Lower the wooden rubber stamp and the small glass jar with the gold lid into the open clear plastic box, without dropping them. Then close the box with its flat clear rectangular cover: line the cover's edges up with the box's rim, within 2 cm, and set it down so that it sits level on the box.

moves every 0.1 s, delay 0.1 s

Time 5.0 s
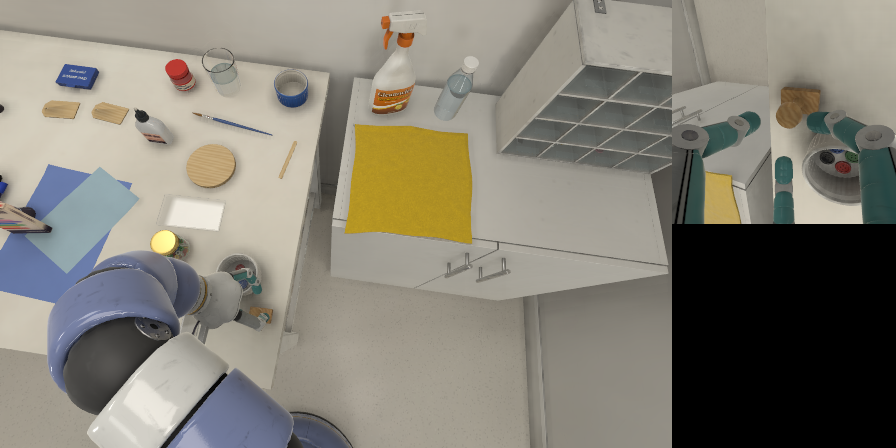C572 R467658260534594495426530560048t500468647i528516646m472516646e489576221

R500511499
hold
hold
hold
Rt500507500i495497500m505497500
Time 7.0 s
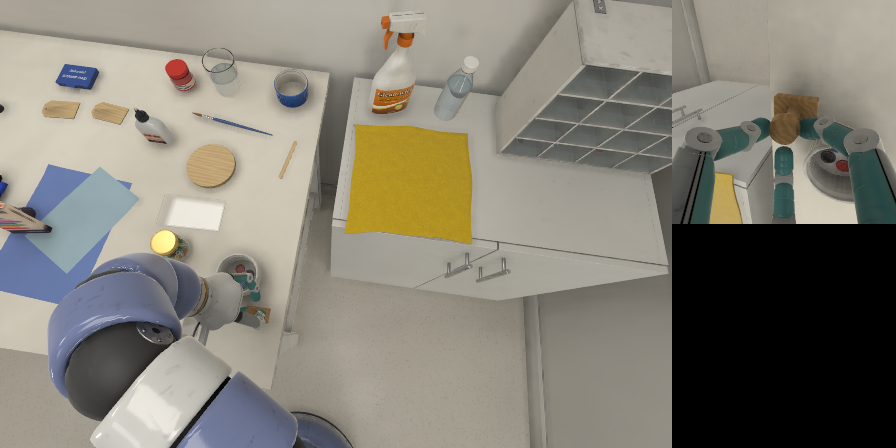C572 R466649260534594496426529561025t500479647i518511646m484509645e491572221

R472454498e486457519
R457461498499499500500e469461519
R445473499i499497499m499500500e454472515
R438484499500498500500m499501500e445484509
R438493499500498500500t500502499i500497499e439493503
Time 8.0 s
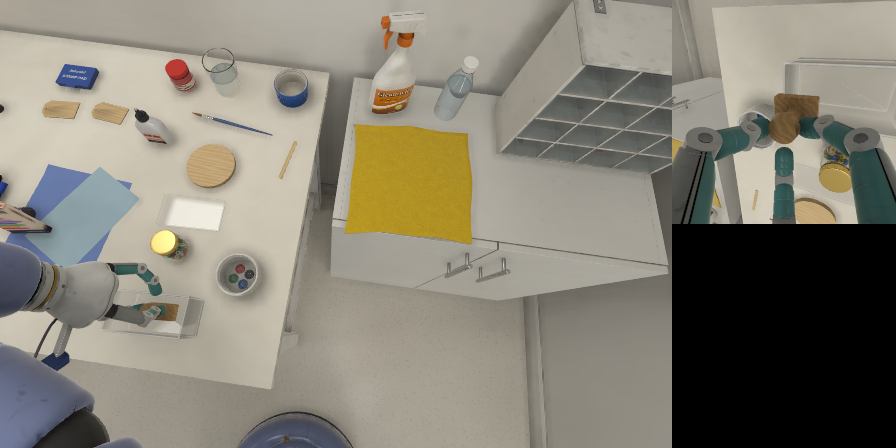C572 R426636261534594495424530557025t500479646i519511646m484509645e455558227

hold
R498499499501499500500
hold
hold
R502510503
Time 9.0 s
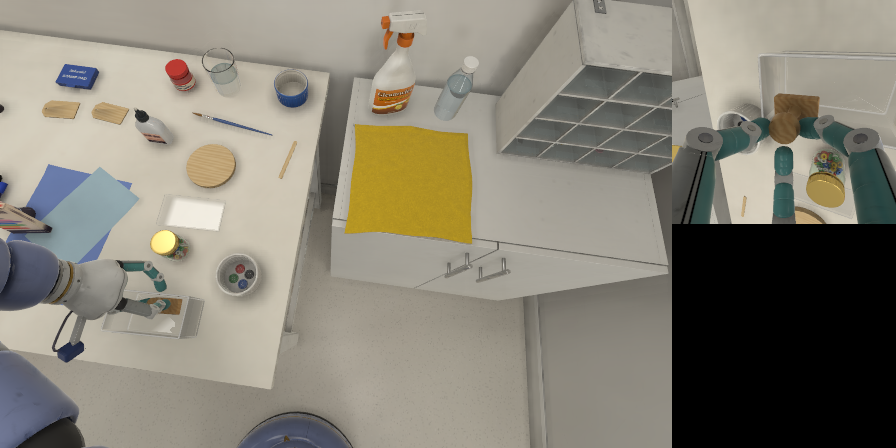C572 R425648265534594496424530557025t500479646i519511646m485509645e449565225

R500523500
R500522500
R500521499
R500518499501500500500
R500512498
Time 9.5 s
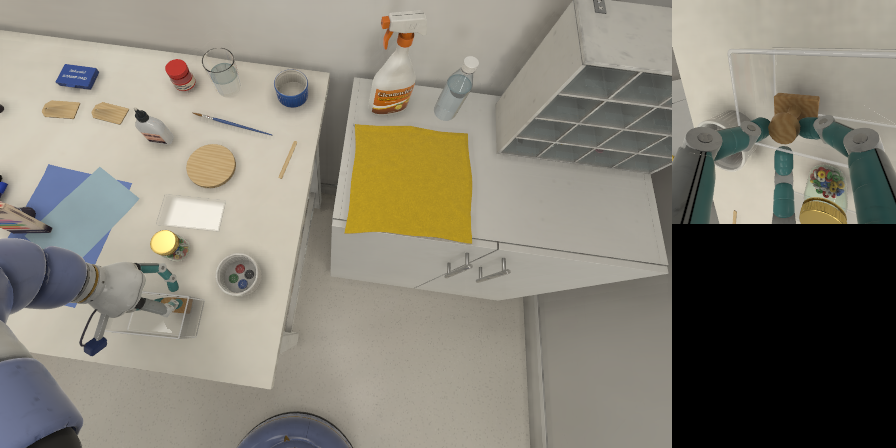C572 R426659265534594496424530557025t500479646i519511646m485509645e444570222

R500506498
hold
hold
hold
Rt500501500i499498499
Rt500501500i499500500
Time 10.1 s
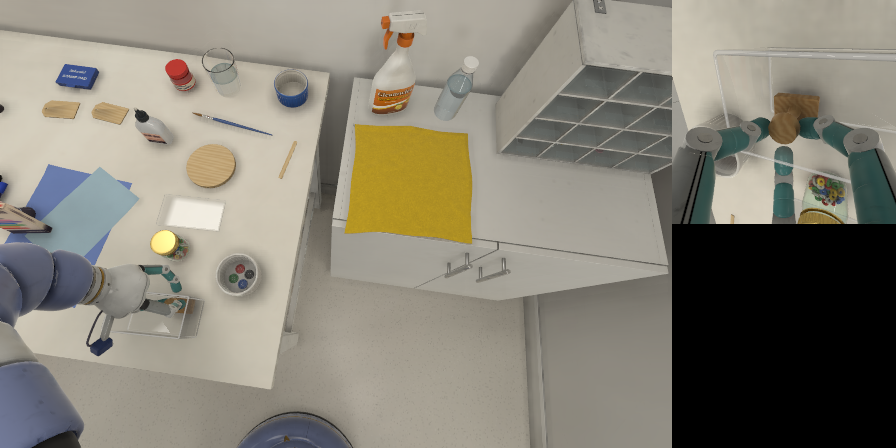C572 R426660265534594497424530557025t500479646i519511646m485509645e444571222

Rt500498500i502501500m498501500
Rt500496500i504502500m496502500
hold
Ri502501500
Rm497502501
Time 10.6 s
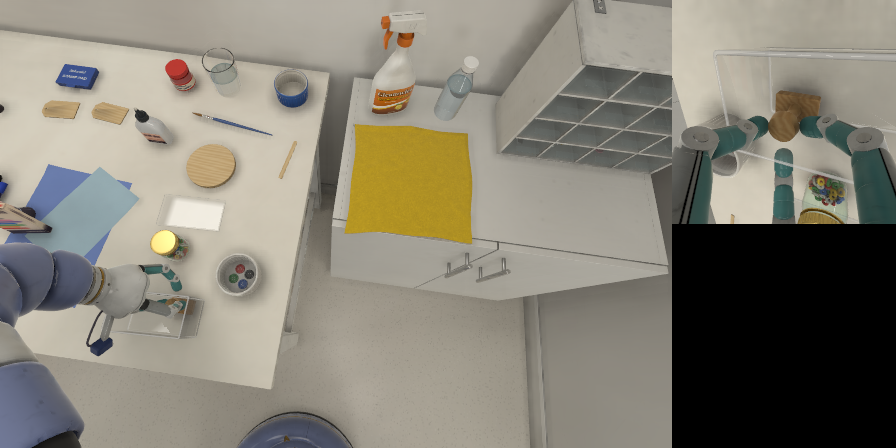C572 R426660265534594497424530557033t500474647i522513646m481511645e444571222

Rt500499500m497502501
R500493499i501500500m497502501
R499483499
R499472500t500488500i511506500m489507501
R497463500500501501500t500478500i519511501m480511501
R494464510501508504500i517510500
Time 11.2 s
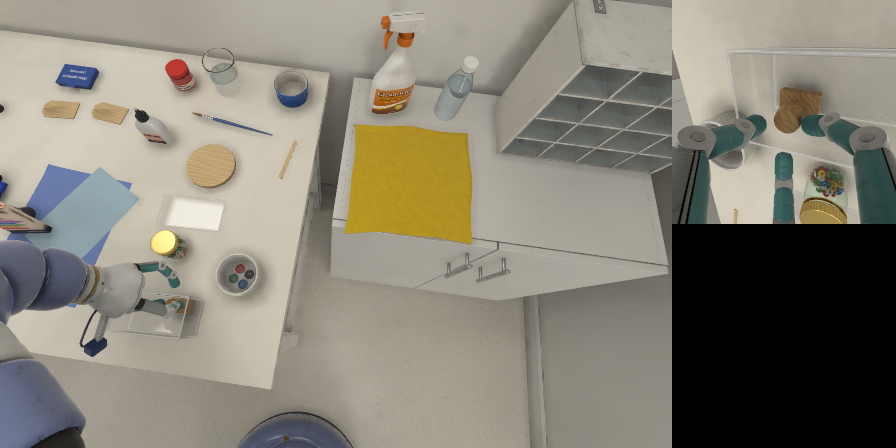C572 R425654265534594497423529557047t500468647i527516646m474515647e448568224

R489473526502518508500
R483484539503527513500
R482492546505532515500
R481496548508535516500
R482500547510536516500m500501500e492491517
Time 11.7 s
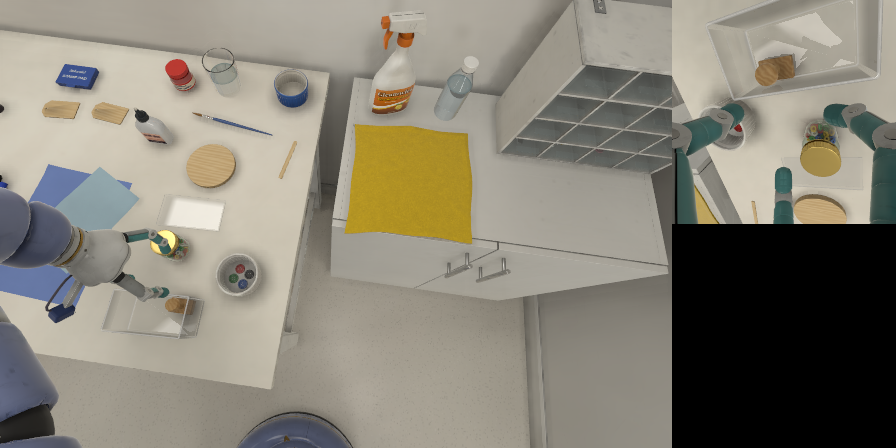C572 R419646279517598492443516581080t500452647i541524646m459523647e441559232

R485504542509531513500e495496515
R488508533507521509500
R491510521505511505500
hold
hold
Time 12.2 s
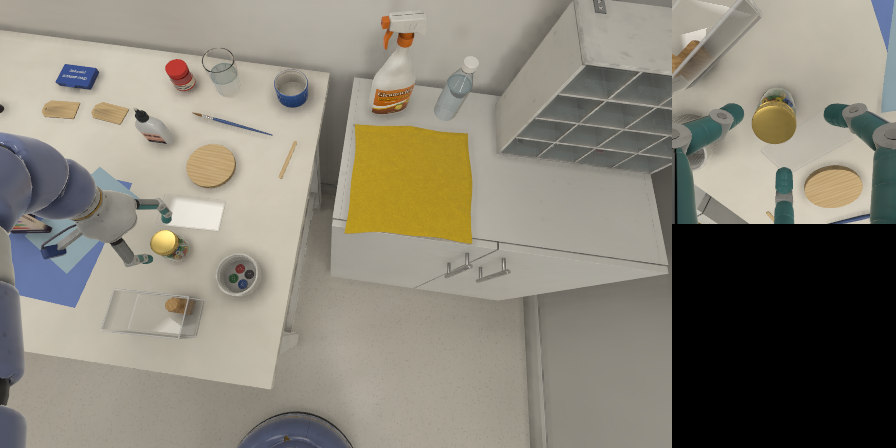C572 R412649295501600499475501597080t500452647i541524646m459524647e436557237

R500499500
hold
hold
R500509498
R500518497
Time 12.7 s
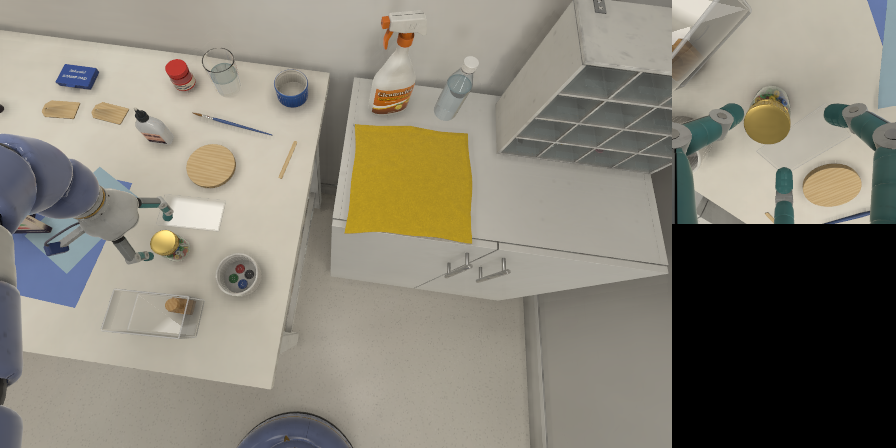C572 R413649296500600500475500597080t500452647i541524646m459524647e437558237

R501524496
R500522496
R499514496
hold
R500501497
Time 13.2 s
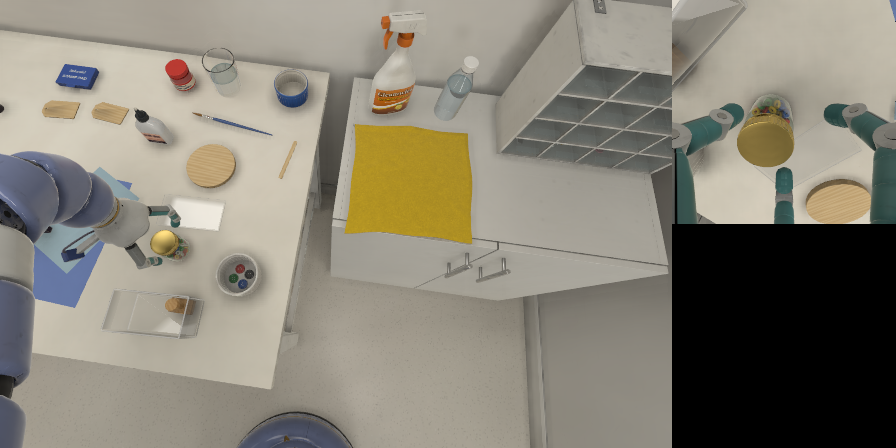C572 R413658295500600500475500597080t500452647i541524646m459524647e435561237

hold
hold
Rt500506500i495497500m505497500
Rt500512500i490494500m510494500
Rt500512500i490494500m510494500
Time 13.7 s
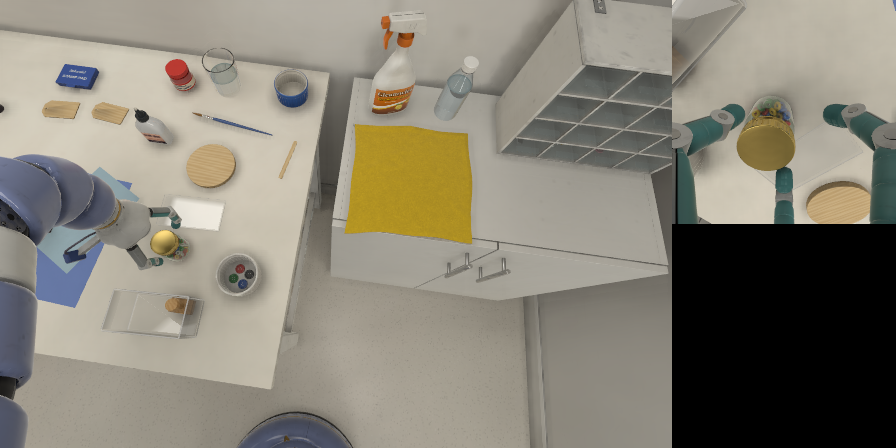C572 R413658295500600500475500597071t500457647i537522646m463522647e435561237

Rt500512500i490494500m511494500
Rt500500499i490494500m511494500
Rt500502499i499499500m503497499
Rt500506498i497498498m506494497
Rt500511498i497498498m505494497
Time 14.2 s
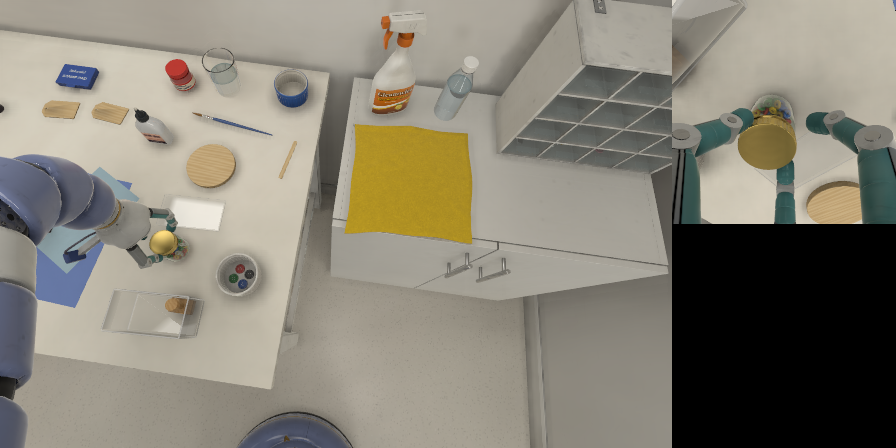C572 R413658295500600500475500597055t500462647i528516646m470519647e435561237

R500497498
R501488499i496498499m507492497
R501476499m507490497
R501463499
R499456497
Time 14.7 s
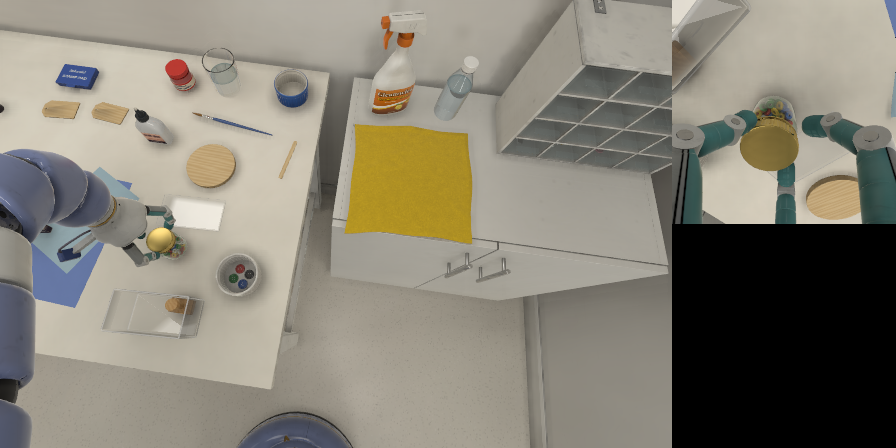C572 R413652295500600500475500597050t500464647i523513644m470520647e437559236

R499453493500503500500e511477495
R498455489500506500500e510477495
R497464484500510500500e511481493
R498475482500514500500e520492497
R498484480499519500500e528501500
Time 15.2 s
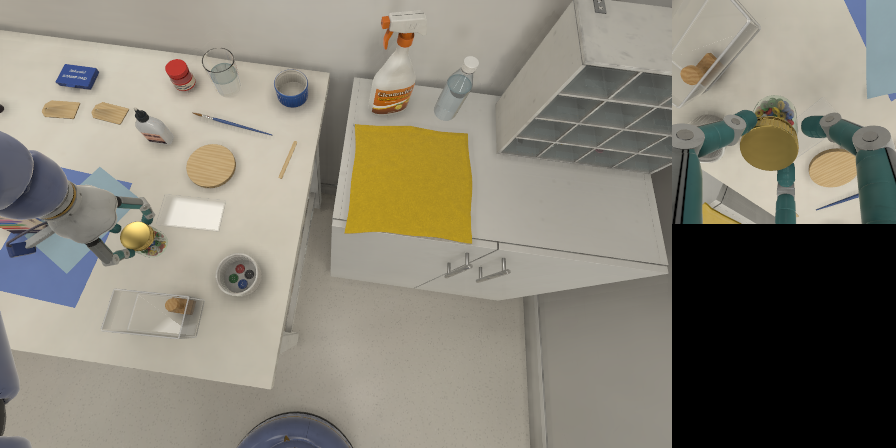C572 R412634290500600501485499599050t500464647i522513644m470520647e445551233

R500491477499526500500e533509504
R500495476499531500500e531513504
R500499476499534500500m506489497
R500499477499535501500
R500498477499536501500
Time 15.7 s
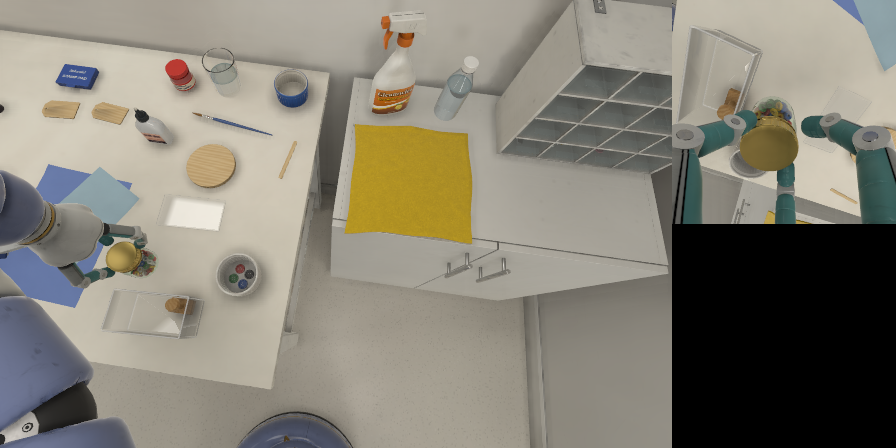C572 R411632280501600501530499595050t500464647i522513644m469519647e457555233

R500499475499536501500
R499500473499536500500
R498500470499536500500
R498500470499537500500
R499501471499534500500
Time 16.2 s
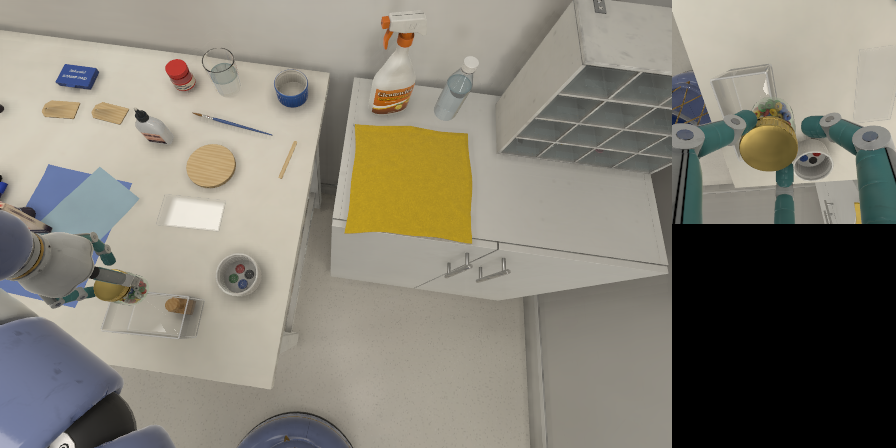C572 R411633269500600501576499564050t500464647i522513644m469519647e464555231

R500502473500527500500
R501502478500518500500
Re505526496
R499499493499504501500
hold
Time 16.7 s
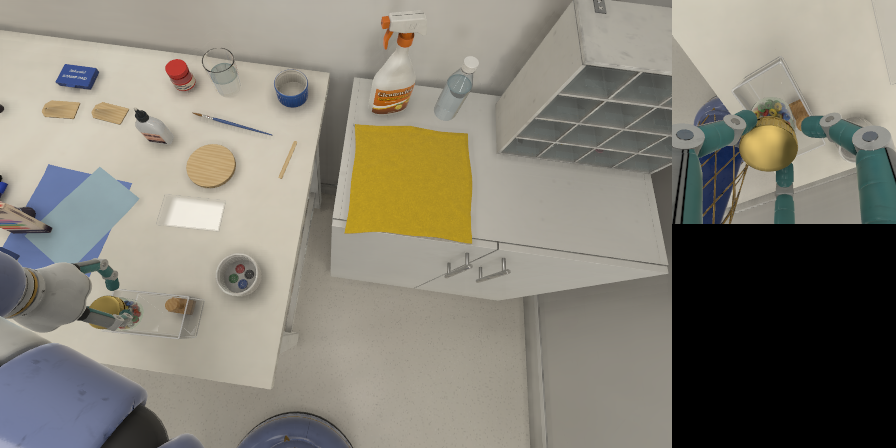C572 R411634260500600500591500542050t500464647i522513644m469519647e468560228

R497496501
hold
R501499499
hold
hold
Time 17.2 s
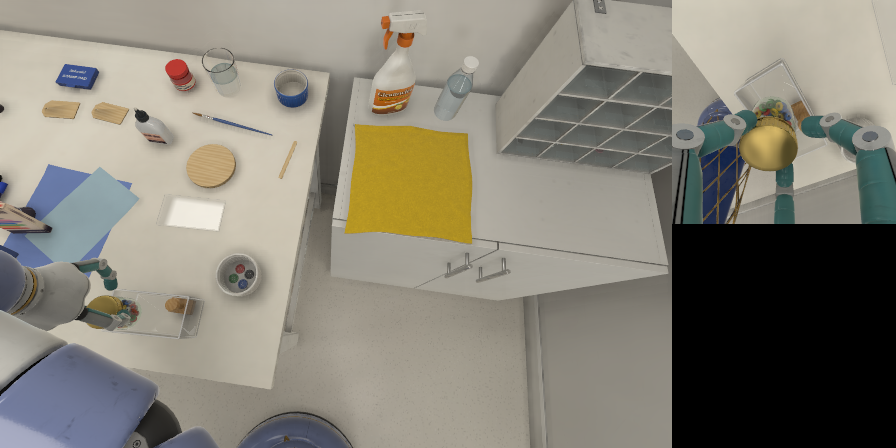C572 R411634261500600500591500541050t500464647i522513644m469519647e468562228

hold
hold
hold
hold
R500500499
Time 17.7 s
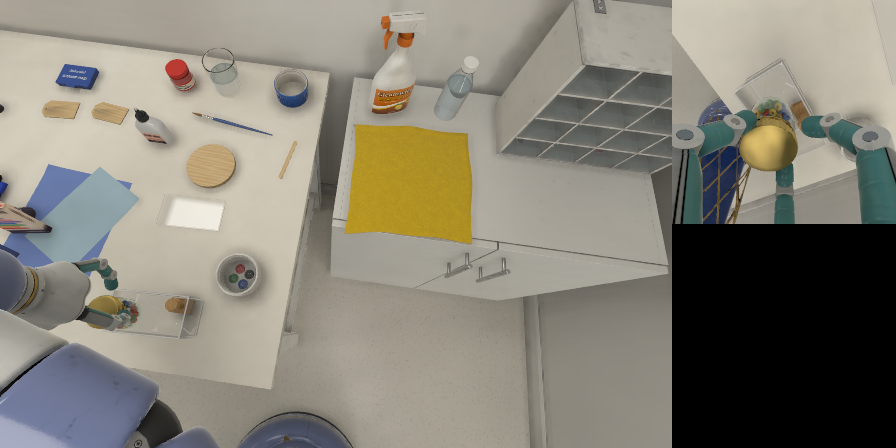C572 R411634261500600500591500541050t500464647i522513644m469519647e468562228

R501509500
R502520502
R503528505
R502530506
R501528505501501500500
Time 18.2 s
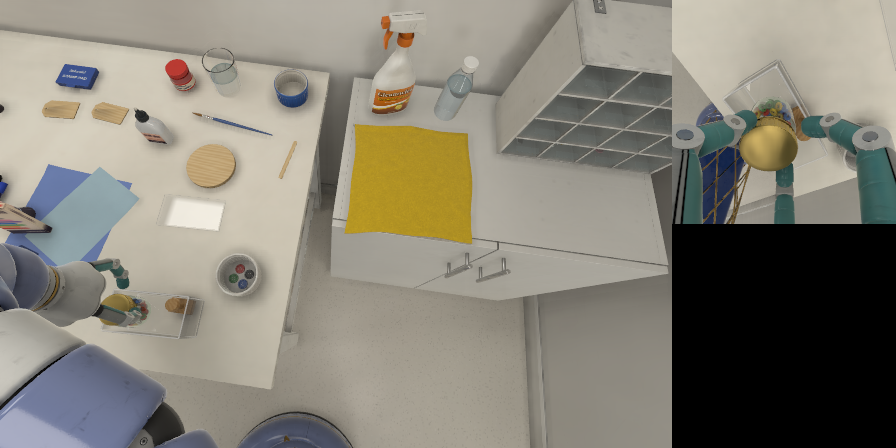C572 R412643263500600499591500541050t500464647i522513644m469519647e466567227

R500527503
R499524501
R499523500
R500521499
R501519498
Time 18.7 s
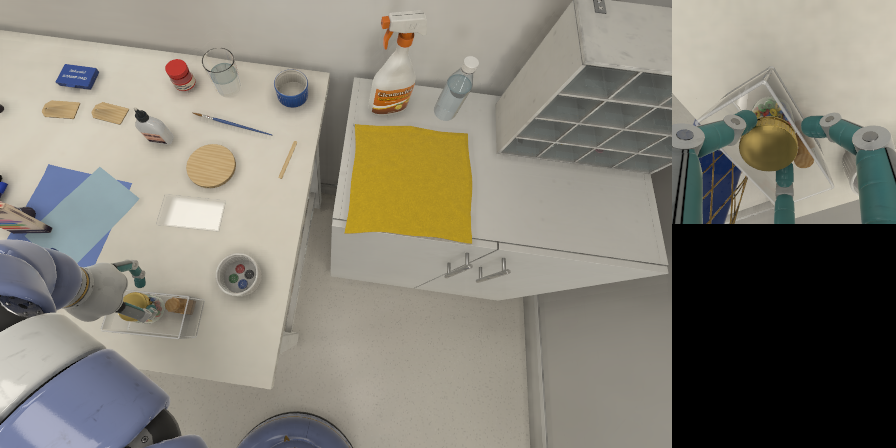C572 R412655264500600500591500540050t500464647i522513644m469519647e463573225

R500512498
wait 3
Rt500504499m504495499
Rt500501500m501500500
Rt500498500i502501500m498501500
Rt500496500i504502500m496502500
Rt500493500i510506501m494502500
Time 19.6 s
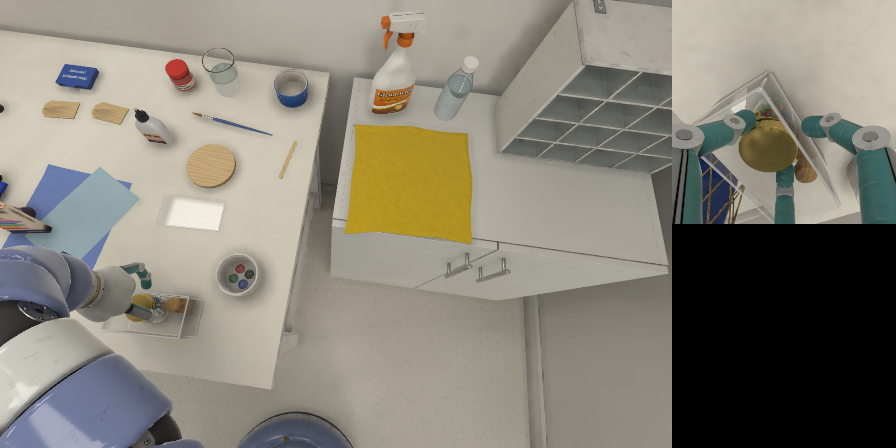C572 R412658264500600500591500541053t500463647i523514644m467520647e463575224

R500499498t500494500i511506502m495502500
Rt500498500i509505502m499500500
Ri506503501
R501493499
R502482499
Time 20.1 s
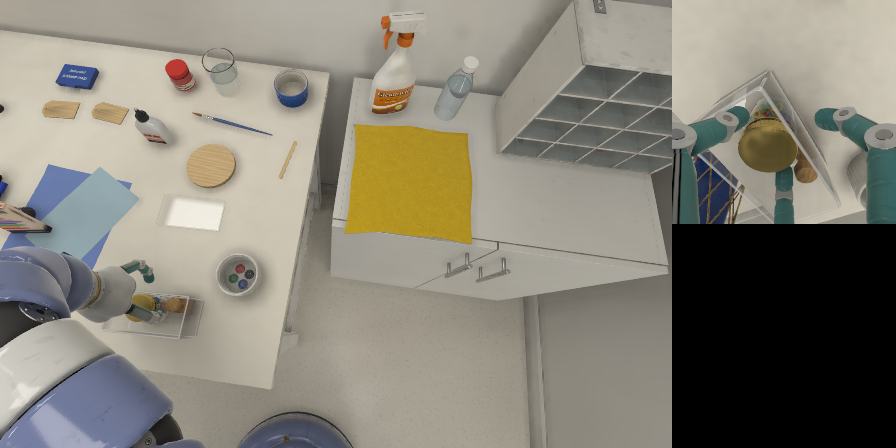C572 R412658264500600500591500541068t500457647i535520646m463521647e463575224

R502471506500501500500t500489500i511507500m490506500
R502464516499504500500t500481500i517510500m483509500e499477515
R501466531499509501500e492473520
R501471545499513502500
R500476551499515502500
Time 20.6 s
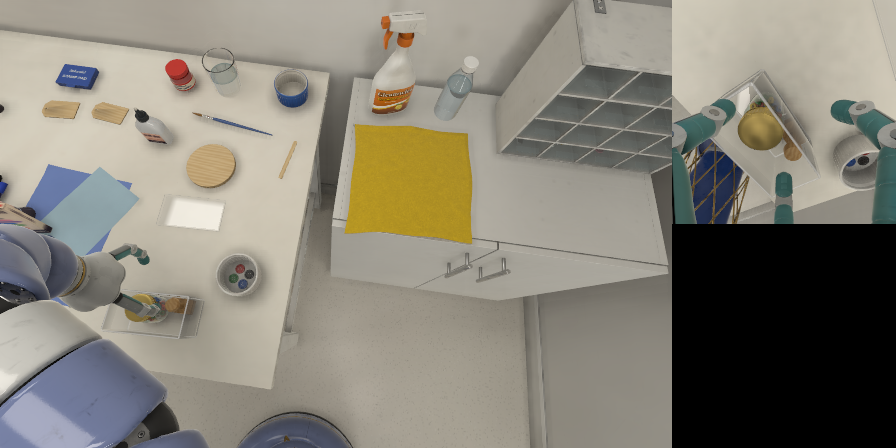C572 R413646271499600499594501534103t500440647i551529647m449529647e463565230

R499481547499514502500
R500485541500513502500
R501487538501512501500
R500488539501513502500e474486519
R499488539501514502500e477488522
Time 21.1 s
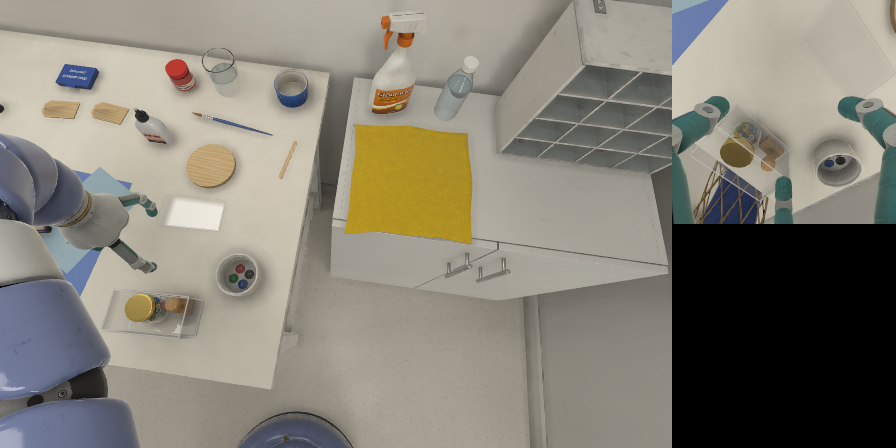C572 R413638292495600498599505514106t500439647i552530646m447530647e450557239

R499486541502514502500e481488525
R499484542502513502500e483485527
R501482542502512502500e485482531
R501482537502509501500e482475528
R501484528501506501500e483471522
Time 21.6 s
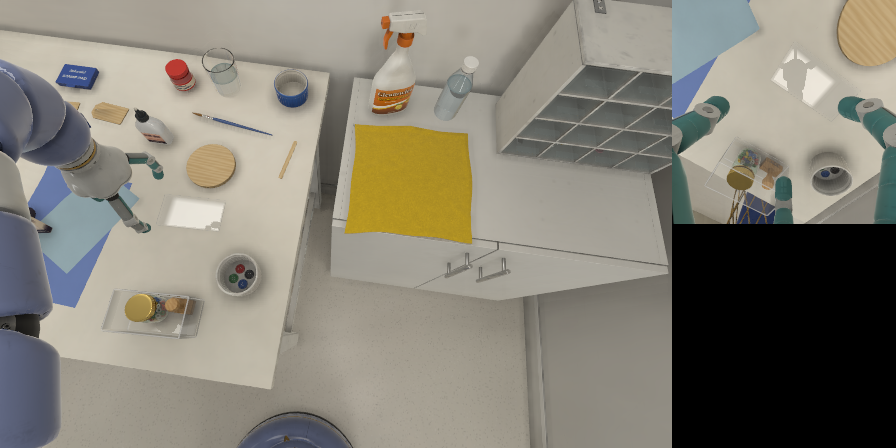C572 R413633311492600499599508493106t500439647i552530646m447530647e442549251

R499490515501503500500e487480513
R499494506e493490506
hold
R501499498
hold
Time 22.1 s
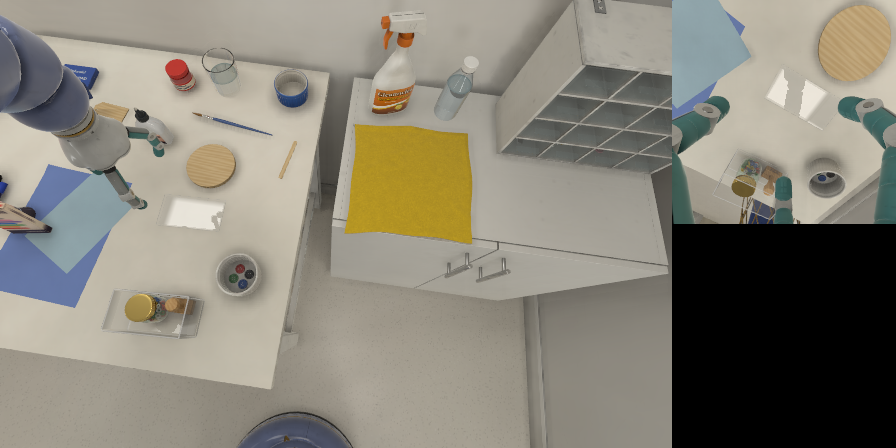C572 R413629317492600501599508489106t500439647i552530646m447530647e439544255

hold
R500499498
R500500498
R500505498e499506501
R500513498e500513501
R500521498e499519502
R500525499e498521502
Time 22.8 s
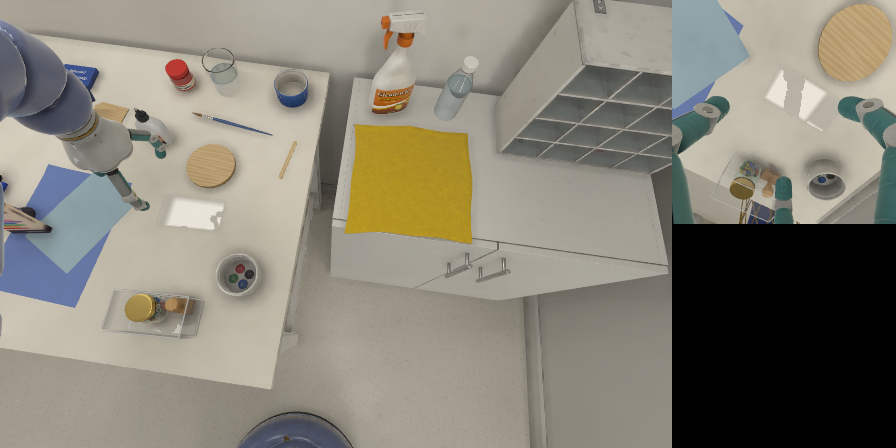C572 R413632317492600501599508490106t500439647i552530646m447530647e439548255

R500527498e498523502
R500522498e499522501
R500520498e499521501
R500521499e499521501
R500522499e499522501
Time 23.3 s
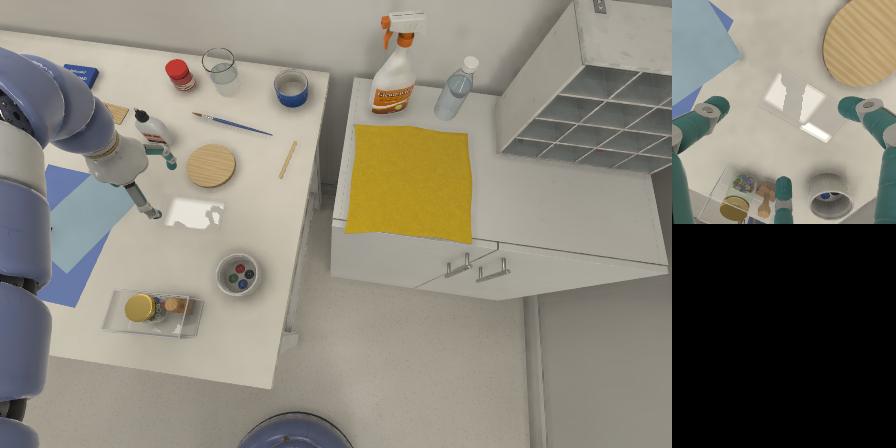C572 R413644317492600501599508490106t500439647i552530646m447530647e439558255

R500523499e499523501
R500523498e499524501
R500523498e499524501
R500522498e499524501
R500519499e500524501
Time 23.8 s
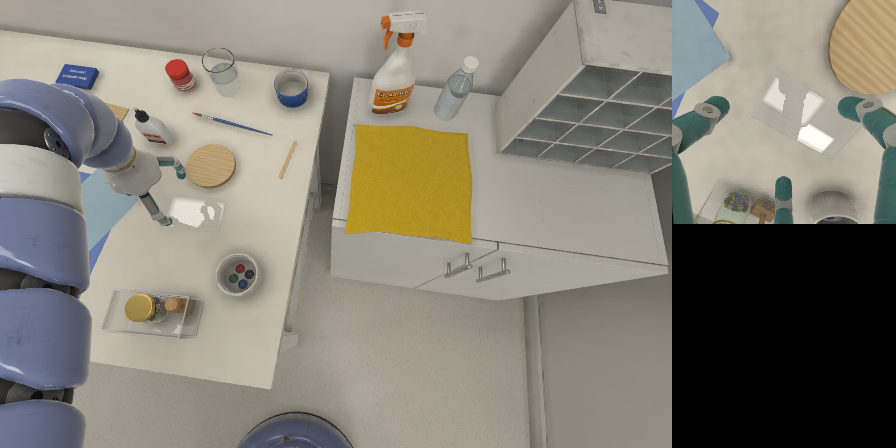C572 R413655317492600501599508490106t500439647i552530646m447530647e439569255

R500513499e500517501
hold
hold
hold
R500510496
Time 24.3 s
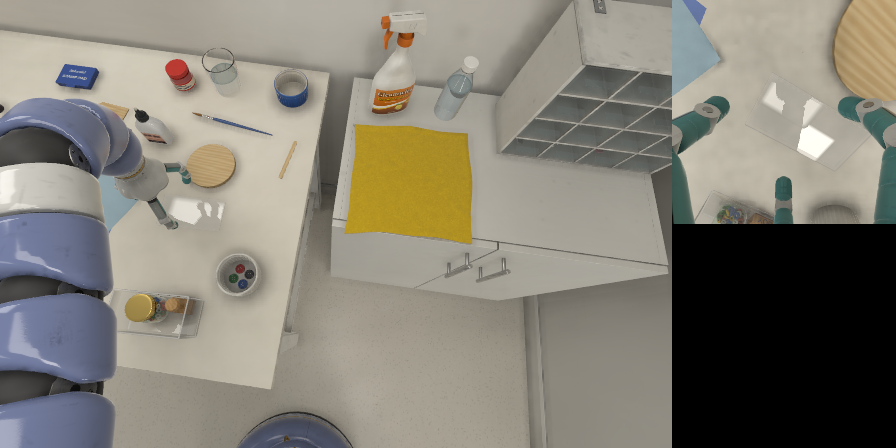C572 R413659317492600501599508490106t500439647i552530646m447530647e439574255

R500520494
R499526494
R498524496
R498519498
R499515497
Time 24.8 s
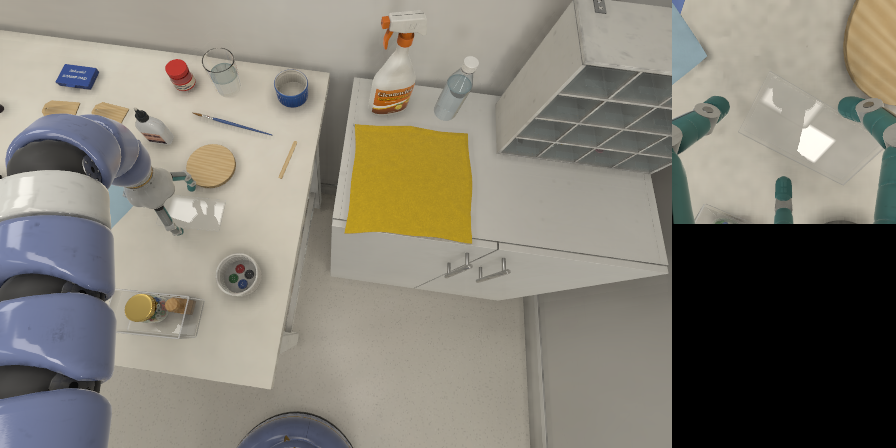C572 R413669316492600500599508489106t500439647i552530646m447530647e437577255

hold
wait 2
R499499499
hold
Rt500509500i494497500m505498500
Rt500515500i489494500m510495500
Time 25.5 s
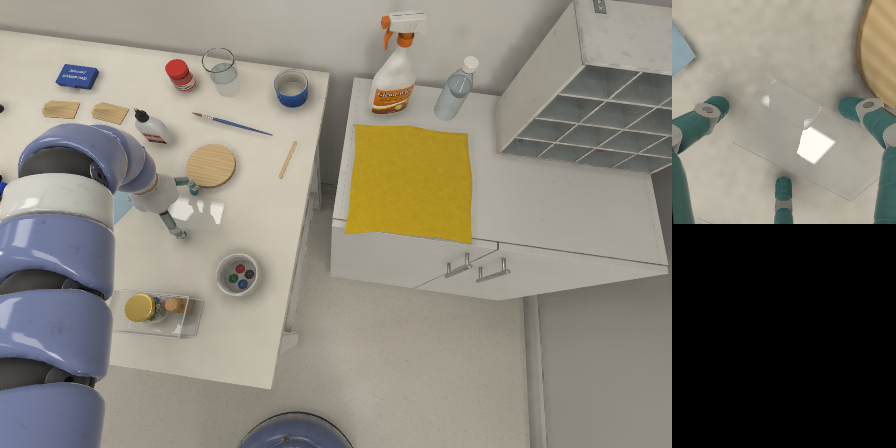C572 R413672316492600501599508489106t500439647i552530646m447530647e436577255

Rt500513500i489494500m510494500
Rt500506500i500500501m510494500
Rt500502500i503502500m499501500
Rt500502500m499502500
Rt500506500i499500500m501500500
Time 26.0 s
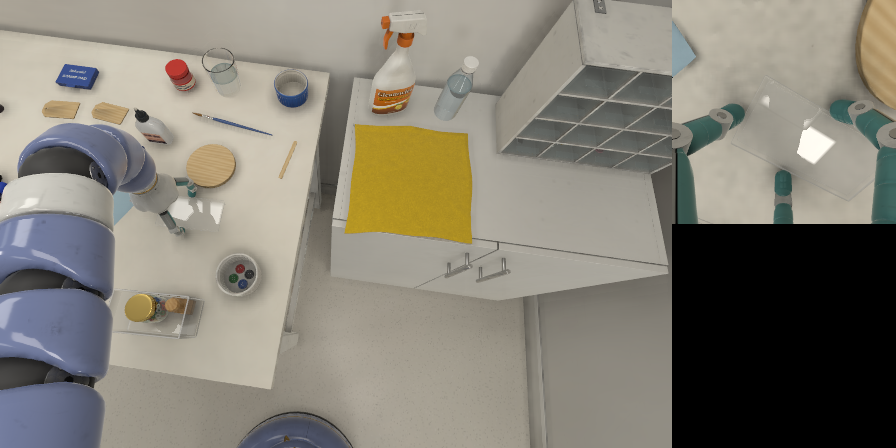C572 R413672316492600501599508490087t500453647i548527647m454526647e436577255

Rt500503499i494497500m507496499
Rt500505499i489494500m512493499
hold
Rt500502500i492496500m508496500
hold
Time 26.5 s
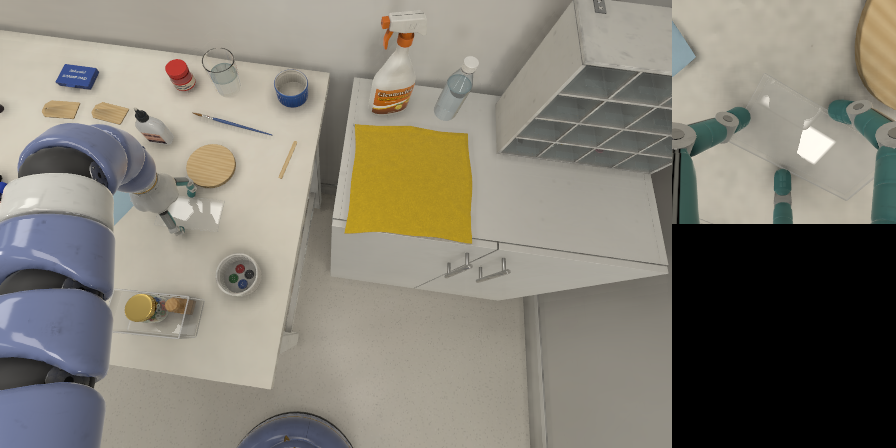C572 R413671316492600501599508490078t500459646i546524647m457522646e436577255

hold
Rt500504500i489496499m510497499
hold
hold
Rt500503499i489496499m512496499
Rt500504499i488496499m513495499
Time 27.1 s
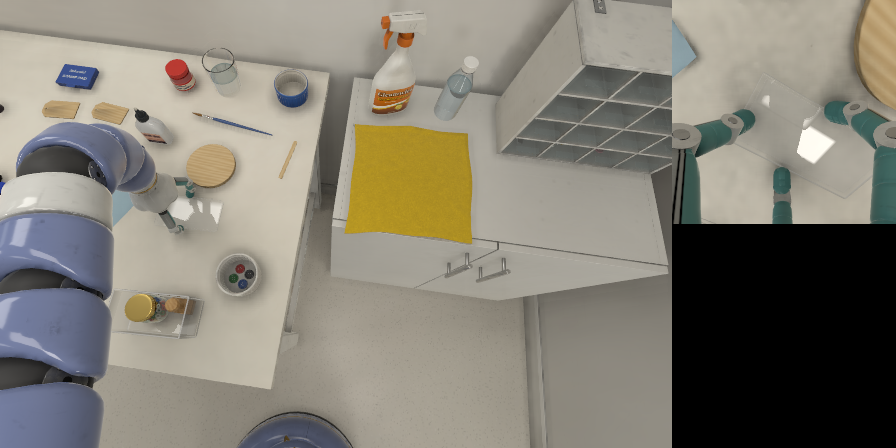C572 R413671316492600501599508489071t500463646i543522646m459521646e436577255

hold
hold
hold
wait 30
R499503499
R499505500
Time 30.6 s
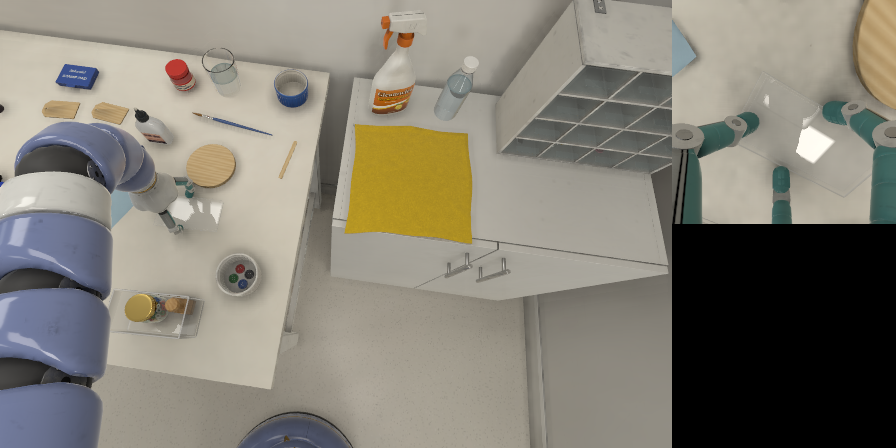C572 R413671316492600501599508489069t500467645i542521646m459520646e436577256

hold
R499503499i489497499
R500500498
R501496497
R501493497
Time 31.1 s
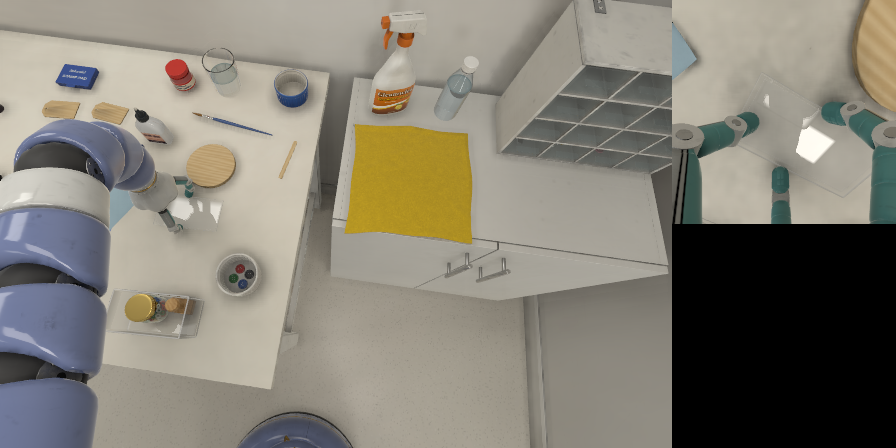C572 R413671316492600501599508489068t500467645i542520646m459519647e436576256

R500489498
R500485500
R499485500
R500489499
hold
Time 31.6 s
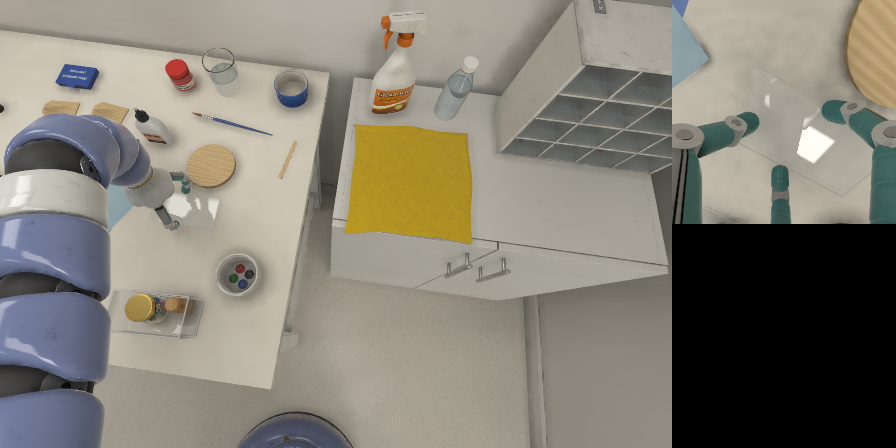C572 R413666317492600501599509490068t500467645i543520646m460518647e437575255

hold
hold
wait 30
R500497498
R500492498e502496501
R500485498e501488501
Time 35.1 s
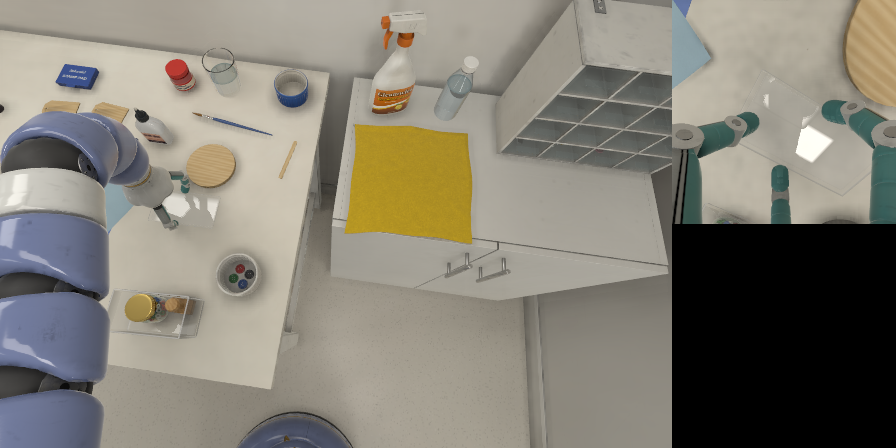C572 R413665316492600501599508490068t500467645i543520646m460518647e437575255

R500477499e501480501
R499470499e500474501
R499467499e500471501
R500468499e499470501
R500473498e498472501
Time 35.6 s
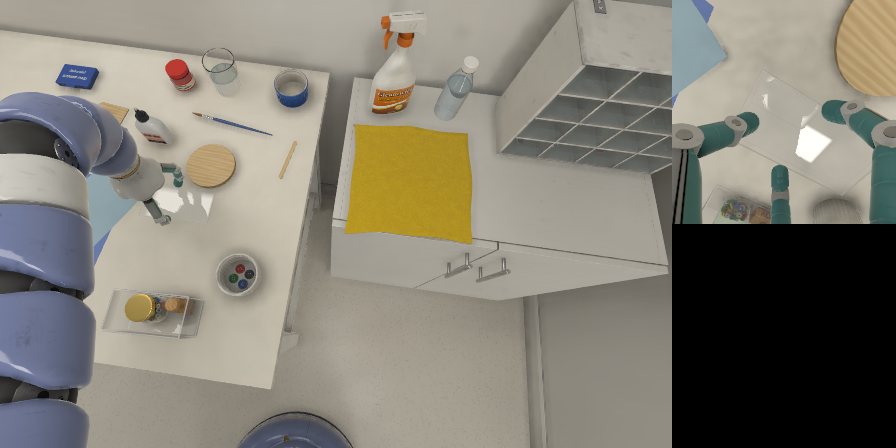C572 R413654316492600501599508490068t500467645i543520646m460518647e438565254

R500474498e499473501
R500473499e499473502
R500473499e499473502
R500473499e499472502
R500473498e498472501
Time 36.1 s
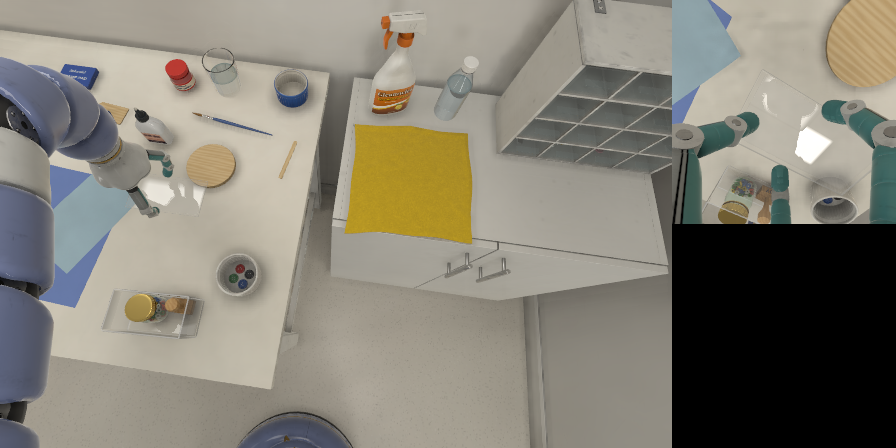C572 R413642316492600501599508490068t500467645i543520646m460518647e438553254

R500477498e498474502
R500484498e498480502
Re498488502
hold
hold
